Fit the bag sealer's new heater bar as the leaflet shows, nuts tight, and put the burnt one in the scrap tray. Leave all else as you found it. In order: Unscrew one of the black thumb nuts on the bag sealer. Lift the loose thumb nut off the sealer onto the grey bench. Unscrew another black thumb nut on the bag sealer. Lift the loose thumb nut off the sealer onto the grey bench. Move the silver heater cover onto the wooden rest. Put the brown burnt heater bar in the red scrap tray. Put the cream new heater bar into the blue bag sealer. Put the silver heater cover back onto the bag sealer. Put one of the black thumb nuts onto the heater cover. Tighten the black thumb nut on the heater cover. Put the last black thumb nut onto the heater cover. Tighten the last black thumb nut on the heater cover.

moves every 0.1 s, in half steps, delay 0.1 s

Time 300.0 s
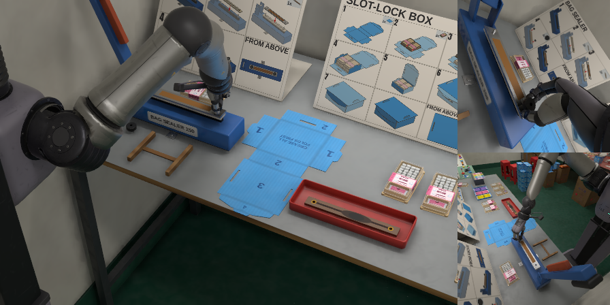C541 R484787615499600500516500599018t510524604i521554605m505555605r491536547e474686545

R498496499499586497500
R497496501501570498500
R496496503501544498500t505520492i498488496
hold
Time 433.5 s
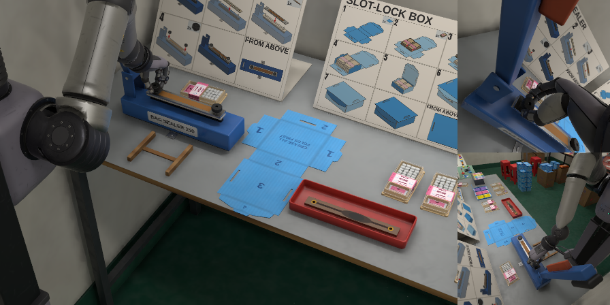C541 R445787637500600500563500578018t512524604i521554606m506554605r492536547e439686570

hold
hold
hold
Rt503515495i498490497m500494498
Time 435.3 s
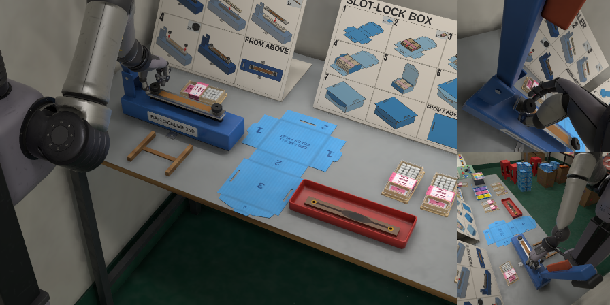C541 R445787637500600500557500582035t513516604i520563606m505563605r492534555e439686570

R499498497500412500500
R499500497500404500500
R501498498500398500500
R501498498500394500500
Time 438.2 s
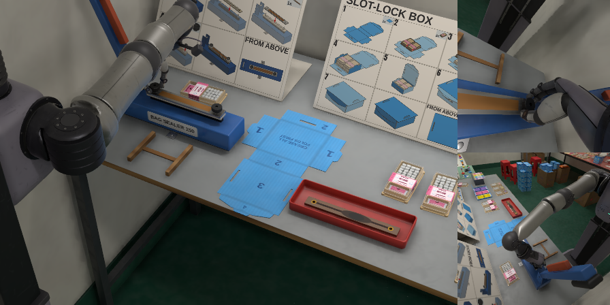C541 R445787637500600500409500459021t512522605i520555605m505555605r492534555e447729580

Rt502521493i499489497m500492496
Rt502523492i498488496m500490496r500500497
hold
Rr500500498
R498498499500508500500r500500498
R498498499500526500500r500500498
R498498499500546500500
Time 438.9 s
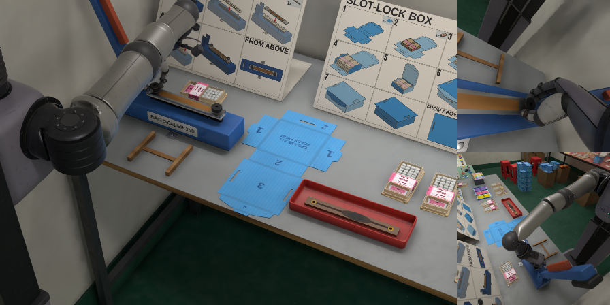C541 R445787637500600500408500460018t512524604i520554605m505554605r492534551e447729580

R498498499500562500500t503521492m499490496r500500498
R498498499500572500500
R498498499500580500500e535414468
R498498499500586500500r500501498
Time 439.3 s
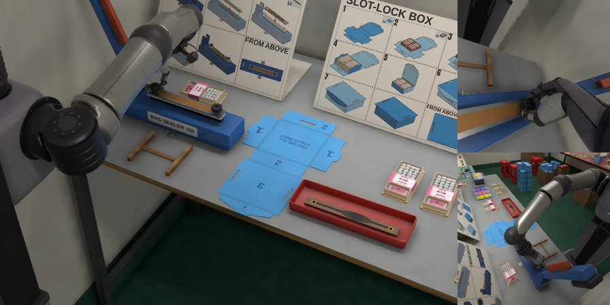C541 R445787637500600500401500489018t512524604i520555605m505554605r492534549e455716576

R498498499500592500500
R498498499500596500500
R498498499500598500500
R498498499501600498500r500501499
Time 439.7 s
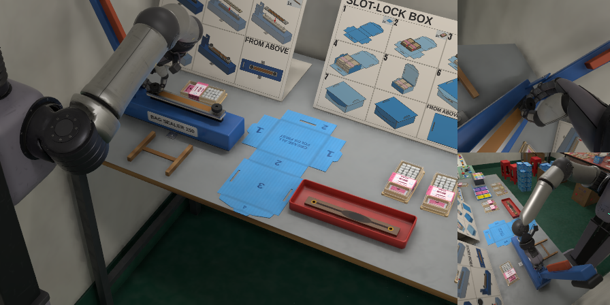C541 R445787637500600500408500539018t512524604i520554605m505554605r492535547e459702570

R498498499501602498500
R498498499501604498500
R498498499500604500500
R497498501500602500500
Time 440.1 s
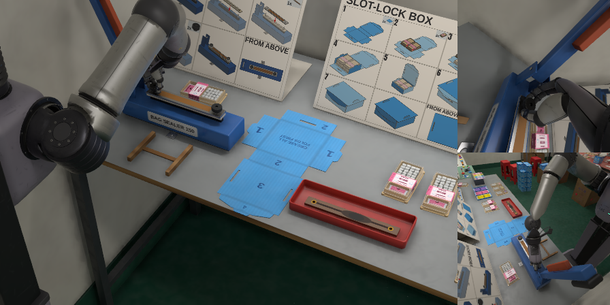C541 R445787637500600500445500583018t512524604i520554605m505554605r492536547e460693565

R497498501500600500500
R498498499501598498500e439474515
R498498499501594498500
R498500499499590497500e415484525
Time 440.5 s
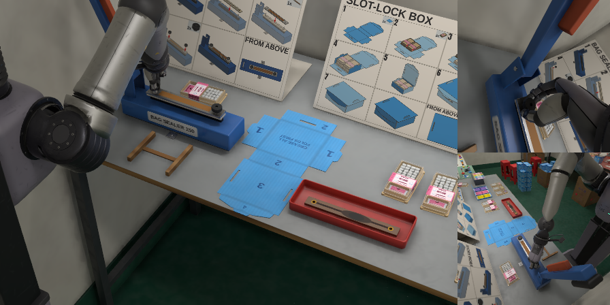C541 R445787637499600500507500600018t512524604i520554605m505554605r492536546e450686566

R497498501499584497500e422492524
R497498501501578498500e451504519
R498498499500570500500
R498500499500558500500
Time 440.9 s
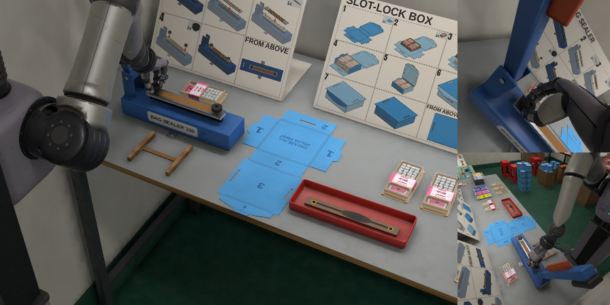C541 R445787637500600500548500588018t512524604i520554605m505554605r492536546e441686569

R496500498498536499500
hold
hold
hold
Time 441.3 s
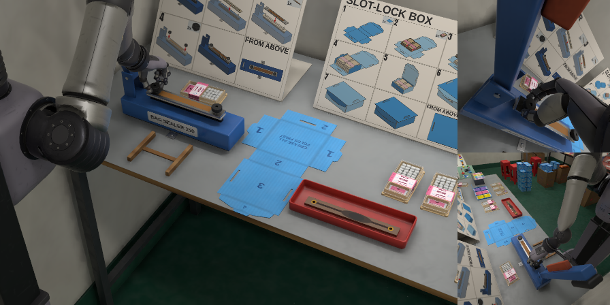C541 R445787637501600500569500572018t512524604i520554605m505554605r492536546e438687571

R498498499
hold
Rt502518494i499490497m500492497
Rt501508498i500496499m500496499
Rt500499500i500501500m500501500
Rt500498500i499502500m500502500
Rt500497500i499503500m500503500
Rt500496500i500504500m500504500
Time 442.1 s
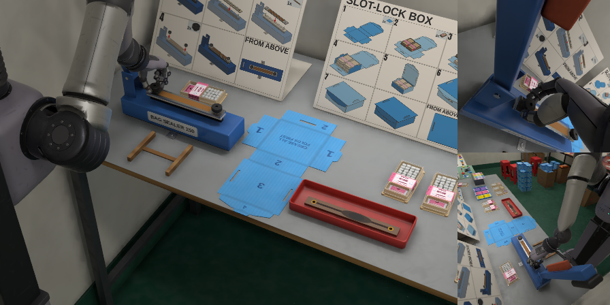C541 R445787637500600500569500572021t512522604i520556605m504556605r492536546e439687571

Rt500494500i500506500m500506500r500499503
Rr500498505
Rm501503500r500498507
hold
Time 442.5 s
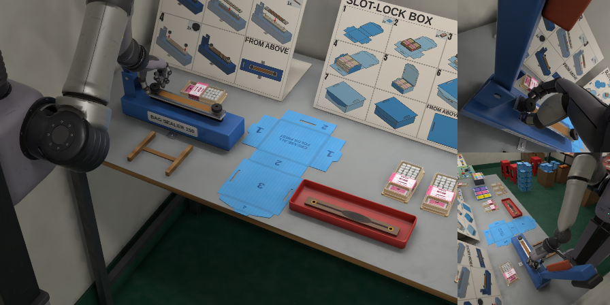C541 R445787637500600500569500572032t512517604i520562605m504562605r492535549e439687571

Rr500500504
R498498499502484501500
R498498499502462501500
R498498499500438500500
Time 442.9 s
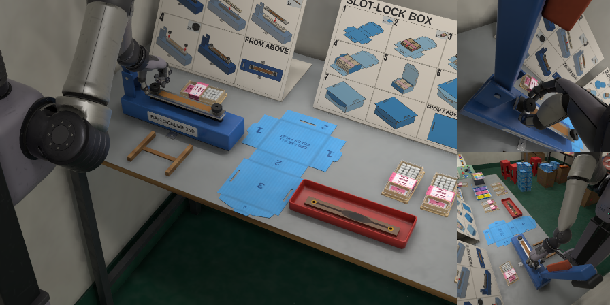C541 R445787637500600500566500575035t512515604i520563605m505562605r492534555e439687570

R499500497500424500500
R499500497500412500500
R502500496500406500500
R501498498500400500500
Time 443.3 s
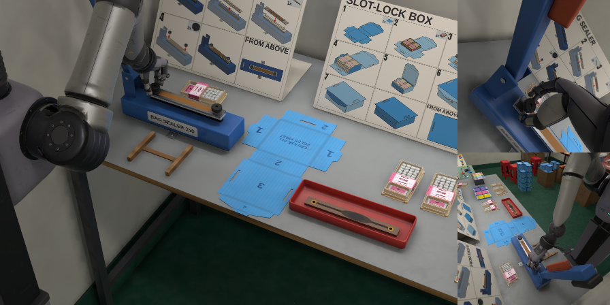C541 R444787637500600500535500594035t512515604i520563605m505562605r492534555e445686568

R503496499500394500500
R503494499500390500500
R502496496500388500500e538532500
R502496496500388500500
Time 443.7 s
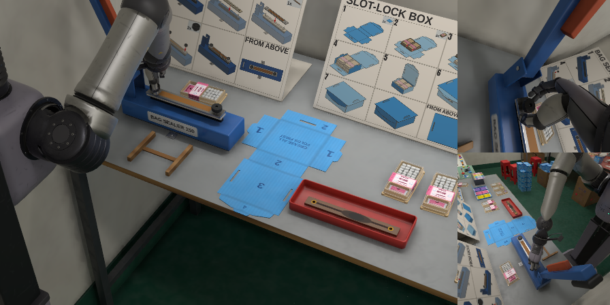C541 R445787637500600500476500597035t512515604i520563605m505562605r492534555e457689564

R501496498500386500500
R498498499500388500500
R498498499498388499500
R496500498497392501500
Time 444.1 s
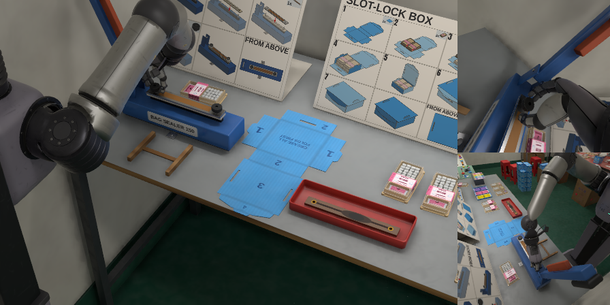C541 R445786637500600501422500562035t512515604i520563605m505562605r492534555e460696567

R496500498497396501500
R496500498499404502500
R496500498500410500500
R496502500500420500500
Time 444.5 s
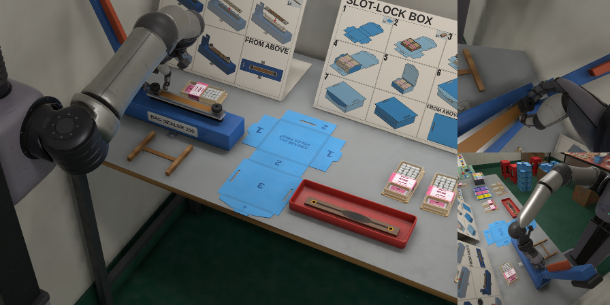C541 R445787637500600500400500506035t512515604i520563605m505562605r492534555e457710574

R496502500498430499500
R494500499498446499500
R495498497500468500500
hold
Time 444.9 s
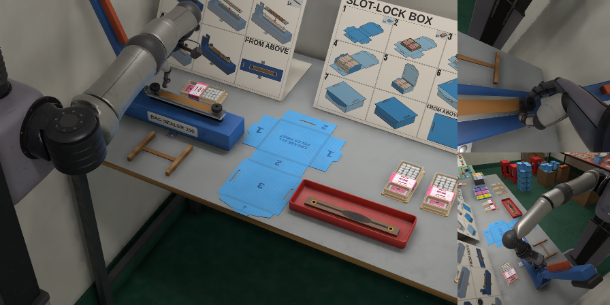C541 R445787637500600500406500465035t512515604i520563605m505562605r492534555e448727579

R499498497
hold
hold
R498498499t501503500i500497500m500497500
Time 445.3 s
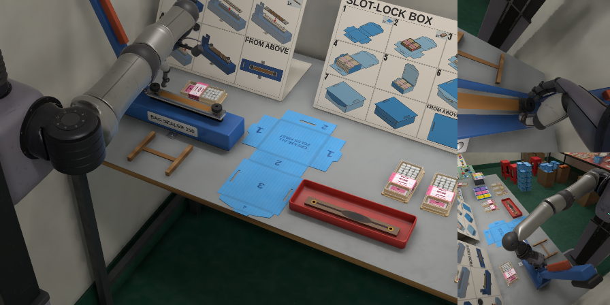C541 R445787637500600500409500459035t512515604i520563605m505562605r492534555e446731580

Rt501511500i500489500m500489500
Ri500489500m500489500
Rt500501500i500499500m500499500
Rt500506498i500499499m500499498r500500499
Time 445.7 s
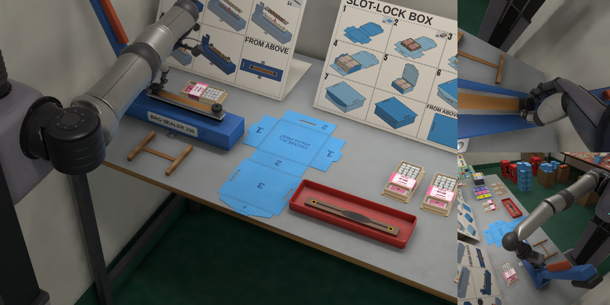C541 R445787637500600500409500459022t513521604i520556606m506556605r492534555e446731580

Rt501515496i499495498m499495497r500500497
Rt502521493i499490497m499491496
Rt502519494
R496498498500502500500t502520494i499489497m500490497r500500498
R498498499500514500500r500500498
R498498499500532500500t502520493r500500498
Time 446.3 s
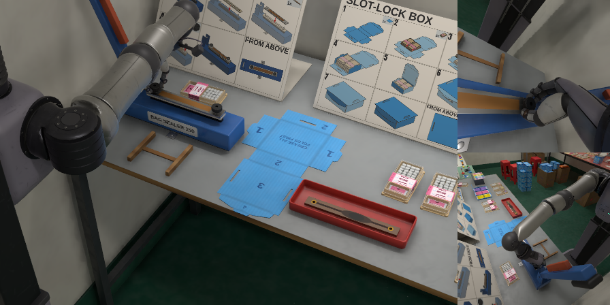C541 R445787637500600500409500460018t513524604i520555605m505554604r492534552e447730580

R498498499501550498500r500500498
R498498499500564500500
R498498499500574500500r500501498
R498498499500582500500
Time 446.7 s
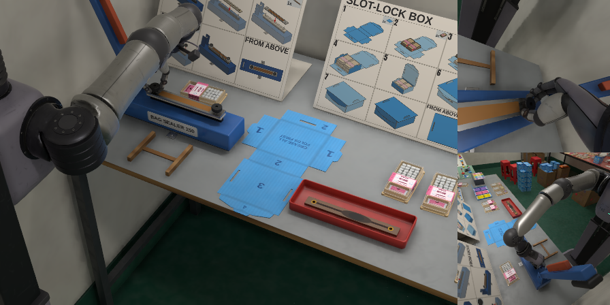C541 R445787637500600500402500481018t512524604i521555605m505554605r492534549e453718577

R498498499500588500500e529418463
R498498499500592500500
R498498499500596500500r500501499
R496498500500600500500
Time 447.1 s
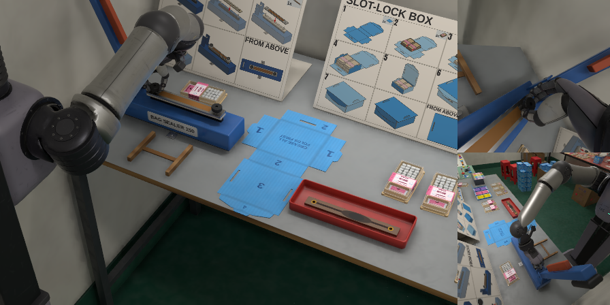C541 R445787637500600500404500530018t512524604i521555605m505554605r492535548e459705571

R496498500501602498500
R496498500501604498500
R496498498501604498500
R496498498500604500500
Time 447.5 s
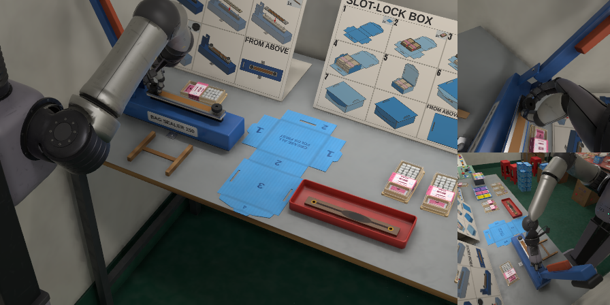C541 R445787637500600500436500577018t512523604i521554605m505554605r492536547e460694566

R497498501500602500500
R497498501500600500500
R497498501501596498500t505521493i498491497e436476518
R497498501501592498500
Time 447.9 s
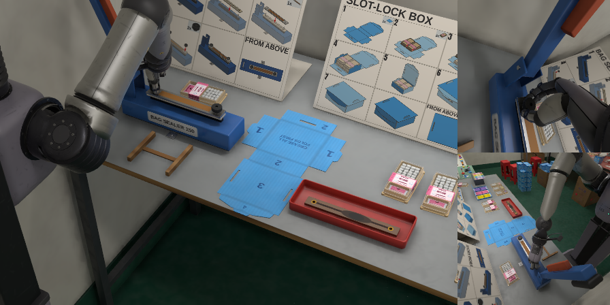C541 R445787637499600500490500600018t511524604i521554605m505554605r492536547e454688565

R497498501501588498500
R497498501501582498500e434496522
R496498500501576498500e460506518
R497498501500568500500
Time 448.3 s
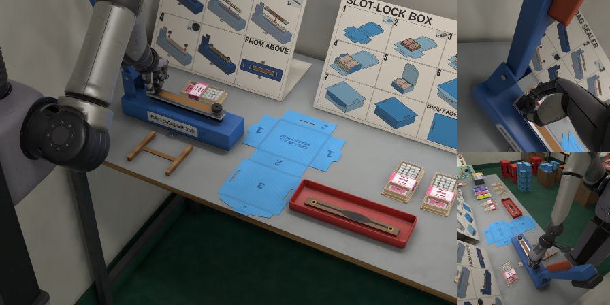C541 R445787637500600500541500591018t513524604i520554605m505554605r492536547e442685569

R497498501500552500500
hold
hold
hold
